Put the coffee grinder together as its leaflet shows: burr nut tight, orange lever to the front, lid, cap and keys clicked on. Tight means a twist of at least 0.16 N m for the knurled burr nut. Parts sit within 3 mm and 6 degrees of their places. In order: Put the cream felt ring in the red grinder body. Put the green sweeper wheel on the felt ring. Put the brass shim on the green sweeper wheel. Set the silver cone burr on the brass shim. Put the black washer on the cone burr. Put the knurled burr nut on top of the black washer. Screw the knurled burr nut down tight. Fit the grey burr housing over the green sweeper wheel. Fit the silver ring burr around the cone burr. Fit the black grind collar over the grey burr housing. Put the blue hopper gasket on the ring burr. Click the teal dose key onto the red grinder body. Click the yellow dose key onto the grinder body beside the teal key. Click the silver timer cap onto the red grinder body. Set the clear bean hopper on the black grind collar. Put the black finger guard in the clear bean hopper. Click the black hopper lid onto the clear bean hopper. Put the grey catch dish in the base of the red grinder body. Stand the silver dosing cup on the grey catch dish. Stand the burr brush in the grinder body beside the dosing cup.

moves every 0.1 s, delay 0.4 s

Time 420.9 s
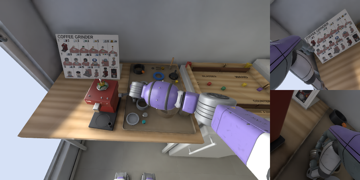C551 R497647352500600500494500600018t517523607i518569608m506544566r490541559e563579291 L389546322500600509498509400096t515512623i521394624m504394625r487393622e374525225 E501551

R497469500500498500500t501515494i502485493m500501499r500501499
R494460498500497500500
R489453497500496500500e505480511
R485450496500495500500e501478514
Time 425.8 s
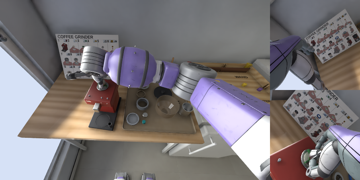C551 R459599337500600500468500595018t519523607i518569608m506545562r490543556e541560303 L389545322500600509498509400096t515512623i521394624m504394625r487393622e374525225 E501551

R500500500 L500499500
hold
hold
hold
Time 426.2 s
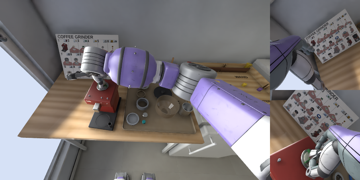C551 R459599337500600500468500595018t519523607i518568608m506545561r490543556e541560303 L389545322500600509498509400096t515512623i521394624m504394625r487393622e374525225 E501551

L500499499
R500500500
hold
hold
R500503499t499510496i501489495
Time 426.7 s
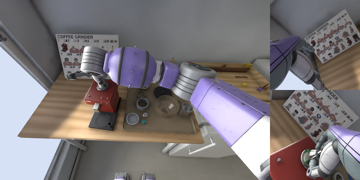C551 R459599337500600500468500595018t518523607i518568608m506545562r490543556e541560303 L389545322500600509498509400096t515512623i521394624m504394625r487393622e374525225 E501551

R500505499t500503499i501497499
Rt500499500i500501500
Rt500498500i500502500m500500501
Rt500497500i500503500
R499502499t500497500i500503500
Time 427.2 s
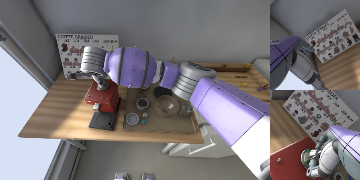C551 R459599337500600500468500595018t518523607i517568608m506545562r490543556e541560303 L390545322500600509498509400096t515512623i521394624m504394625r487393622e374525225 E501551

Rt498494500i499507500m500500502r500499502
R499501498t499496500m500498508r500499505
R499495498i499504499m500498512r500499505
R499489499t500500499m500499514r500499506
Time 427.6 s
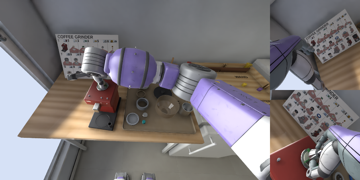C551 R459600337500600500468500595021t518522607i518570608m506546561r490543556e541560303 L389545322500600509498509400096t515512623i521394624m504394625r487393622e374525225 E501551

R498479500m500500511r500499505
R498470500m500501507r500499504
R499471499m500501500
R499478499m500500497
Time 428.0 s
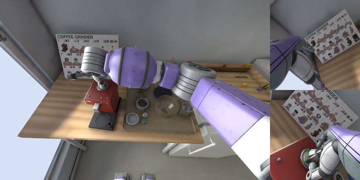C551 R459598337500600500468500595028t517517607i517577608m506543570r490541561e541559303 L389545322500600509498509400096t515512623i521394624m504394625r487393622e374525225 E501551

R499488499
hold
R500500500
hold
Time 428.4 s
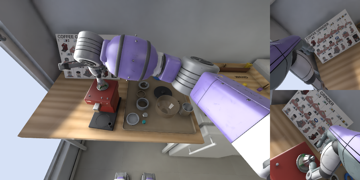C551 R458588337500600500468500595028t517517606i516577607m506544577r490540566e540554305 L389545322500600509498509400096t515512623i521394624m504394625r487393622e374525225 E501551

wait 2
B502500504
B508499515
B516498530
B524497545
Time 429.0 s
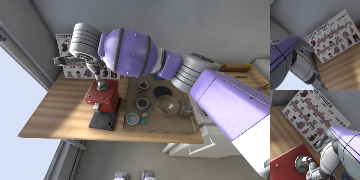C551 R458585337500600500468500595028t517517606i516577607m506544575r490540566e540553305 L390545322500600509498509400096t515512623i521394624m504394625r487393622e374525225 E501551

B530497557
B534497566
B537497570
B537497570
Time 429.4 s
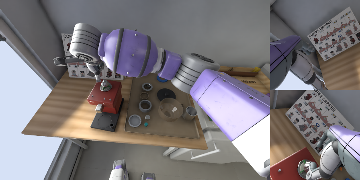C551 R458585337500600500468500595028t517517606i516577607m506544575r490540566e540553305 L389545322500600509498509400096t515512623i521394624m504394625r487393622e374525225 E501551

B534497566
B530497558
B524497547
B516498533
